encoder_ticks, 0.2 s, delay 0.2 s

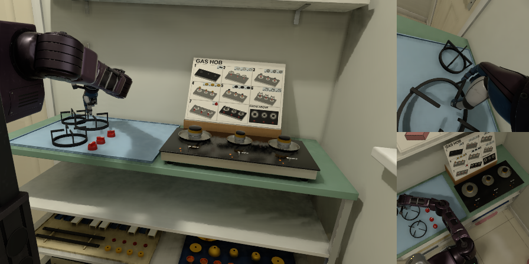R joints 69 8 -71 62 58 -63 11, 603 66 81, -8 -7 -99, 76 64 -11, 31, tips 12 10 105, 14 69 105, 5 38 53, -8 35 47, -18 35 42. Torso joints 709. Base. Camera -519 -540 417, 94 7 -33, 9 -99 6
2830,2136,1240,2755,2707,1331,2178,31,12,10,105,14,69,105,5,38,53,-8,35,47,-18,35,42,709,0,0,2048

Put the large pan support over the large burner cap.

2873,2182,1264,2842,2736,1254,2204,16,15,36,100,15,44,100,5,38,53,-8,35,47,-18,35,42,708,0,0,2048
